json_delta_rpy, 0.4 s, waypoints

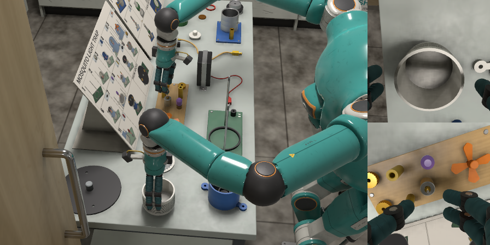R 595 -125 89, 2 5 -100, 26 97 5, 33, tips 0 -26 146, 12 24 146, -12 24 146. L 578 275 71, 0 0 -100, 0 -100 0, 108, tips 0 63 146, 12 -62 147, -12 -62 147. Base. Camera 444 1130 1140, 5 -72 -69, -100 -8 1

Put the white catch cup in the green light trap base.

{"right": {"thumb": {"thumb_x": 0.0, "thumb_y": -0.4, "thumb_z": -0.2}, "index": {"index_x": 0.0, "index_y": 0.4, "index_z": 0.1}, "middle": {"middle_x": 0.0, "middle_y": 0.4, "middle_z": 0.1}}, "left": {"position": {"x": -0.7, "y": 2.1, "z": -26.8}, "thumb": {"thumb_x": 0.0, "thumb_y": 0.5, "thumb_z": 0.3}, "index": {"index_x": 0.0, "index_y": -0.4, "index_z": -0.1}, "middle": {"middle_x": 0.0, "middle_y": -0.4, "middle_z": -0.1}}}
